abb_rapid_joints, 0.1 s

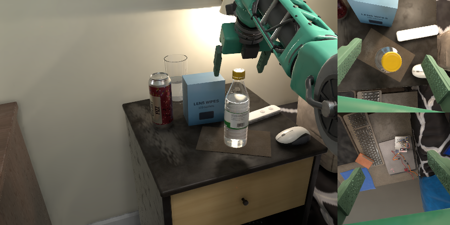R joints -24 -28 92 54 106 164 130, 399 -60 945, 0 0 -100, 0 -100 0, 104. L joints -14 48 4 51 156 85 155, 748 48 882, 50 -13 -86, -25 -97 0, 100. Torso joints 400. Camera 75 431 1188, 84 -24 -49, -31 -95 -6
T_ROB_R: MoveAbsJ [-23.7,-28.0,92.4,53.5,105.9,163.8,129.6], vmax, fine, tool0;
T_ROB_R: g_MoveTo 104.0;
T_ROB_L: MoveAbsJ [-14.0,47.9,3.9,51.0,155.7,84.8,155.3], vmax, fine, tool0;
T_ROB_L: g_MoveTo 99.5;
Set_torso [400.0];

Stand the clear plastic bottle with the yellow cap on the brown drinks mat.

T_ROB_L: MoveAbsJ [-14.0,42.8,8.8,58.5,151.8,94.6,151.3], vmax, fine, tool0;
T_ROB_L: g_MoveTo 103.5;
